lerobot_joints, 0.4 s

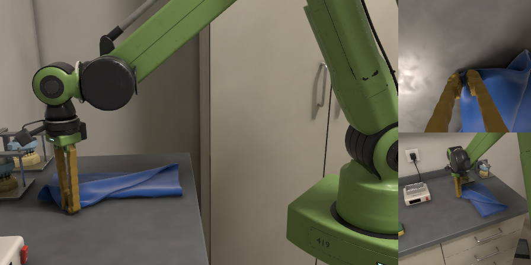R joints 43 27 128 0 89 -43, 548 -473 20, 0 -1 -100, -1 -100 1, 7. Torso joints 172. Camera 937 220 392, -73 -62 -28, -65 76 -1
{"j1.pos": 43.3, "j2.pos": 26.6, "j3.pos": 127.9, "j4.pos": 0.4, "j5.pos": 89.1, "j6.pos": -43.0, "grip.pos": 7, "t1.pos": 172.0}

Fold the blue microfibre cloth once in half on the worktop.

{"j1.pos": 43.5, "j2.pos": 26.2, "j3.pos": 127.4, "j4.pos": 0.8, "j5.pos": 89.1, "j6.pos": -42.7, "grip.pos": 6, "t1.pos": 172.0}
